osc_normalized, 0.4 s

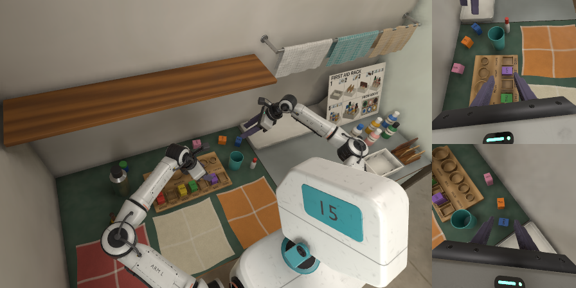R 637 -241 873, 35 36 -87, 71 -71 0, 57. L 513 30 866, 6 -51 -86, -99 -12 0, 55. Base. Camera 39 354 1792, 50 -37 -79, -47 -88 12

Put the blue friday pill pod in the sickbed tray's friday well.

[0.000, 0.000, 0.000, 0.000, 0.000, 0.000, 0.10, 0.074, 0.417, 0.165, -0.027, 0.003, 0.416, 0.13, 0.000, 0.000, 0.000]
